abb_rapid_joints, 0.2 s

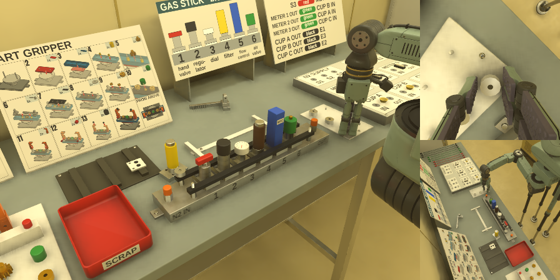R joints 101 99 -84 113 101 -92 -27, 549 -311 26, 0 0 -100, -64 77 1, 31. Torso joints 614. Base. Camera 96 460 526, 69 -47 -55, -58 -81 -4
MoveAbsJ [101.3,99.0,-83.8,113.0,101.0,-92.3,-27.4], vmax, fine, tool0;
g_MoveTo 31.3;
Set_torso [613.8];
Set_base [0.0,0.0,0.0];

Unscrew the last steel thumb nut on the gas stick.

MoveAbsJ [101.2,99.1,-83.6,113.0,101.2,-92.4,-27.3], vmax, fine, tool0;
g_MoveTo 37.1;
Set_base [-0.1,-0.1,0.0];
